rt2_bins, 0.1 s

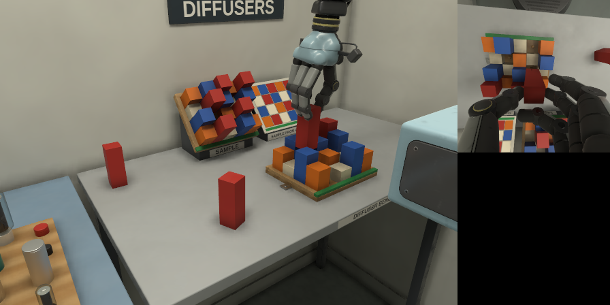R 587 -102 1055, 8 7 -99, -1 100 6, 35, tips 0 -29 175, 30 37 178, 0 29 179, -30 -17 149. Base. Camera 22 512 1286, 77 -50 -40, -55 -83 -2

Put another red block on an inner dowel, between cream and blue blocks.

0 128 127 126 128 128 128 222 128 128 128 128 128 128 128 128 128 128 128 128 128 128 128
